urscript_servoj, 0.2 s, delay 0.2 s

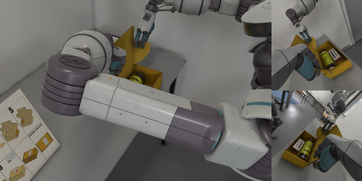R joints 95 72 -70 91 -60 73 103, 681 -427 1025, 13 4 -99, 4 100 5, 15, tips 19 34 153, 29 64 154, 6 76 155. L joints 130 22 -115 99 113 -30 -26, 680 -152 1023, 13 -4 -99, -3 100 -4, 6, tips 21 -41 152, 29 -60 152, 7 -75 153. Torso joints 474. Base. Camera 156 753 1810, 32 -69 -65, -89 -45 4
servoj([1.6576, 1.2512, -1.2267, 1.5852, -1.0423, 1.2772, 1.7972]) # right
rq_move(222) # right
set_thumb([0.019, 0.034, 0.153]) # right
set_index([0.029, 0.064, 0.154]) # right
set_middle([0.006, 0.076, 0.155]) # right
servoj([2.2613, 0.3770, -2.0075, 1.7233, 1.9650, -0.5233, -0.4526]) # left
rq_move(242) # left
set_thumb([0.021, -0.041, 0.152]) # left
set_index([0.029, -0.060, 0.152]) # left
set_middle([0.007, -0.075, 0.153]) # left
set_torso([0.474])
set_base([0.000, 0.000, 0.0000])

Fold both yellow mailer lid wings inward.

servoj([1.5031, 1.2277, -1.0189, 1.5866, -1.1066, 1.3293, 1.8313]) # right
rq_move(229) # right
set_thumb([0.021, 0.036, 0.153]) # right
set_middle([0.006, 0.073, 0.154]) # right
servoj([2.2665, 0.3769, -2.0104, 1.7254, 1.9620, -0.5207, -0.4433]) # left
rq_move(255) # left
set_thumb([0.022, -0.048, 0.150]) # left
set_index([0.029, -0.059, 0.151]) # left
set_middle([0.007, -0.068, 0.151]) # left
set_base([0.000, 0.000, -0.0003])
